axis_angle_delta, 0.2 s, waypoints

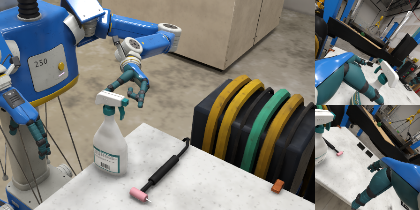R 491 -366 231, 0 0 -100, 100 0 0, 96, tips 15 -12 123, 21 106 124, 4 106 125. L 528 -70 218, 13 -96 -25, -99 -13 0, 73, tips 15 13 123, 15 -106 124, 6 -44 74. Camera 1142 -781 849, -47 67 -57, 80 60 5

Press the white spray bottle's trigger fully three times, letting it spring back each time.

right position: 0.0 0.0 0.0; rotation: -0.90 -0.28 -0.34 0.1
left position: -0.5 4.2 1.2; rotation: 0.38 0.62 -0.69 0.2; gripper: 7.3; thumb: 0.0 0.0 0.0; index: 0.0 -0.1 0.0; middle: 0.0 0.0 0.0
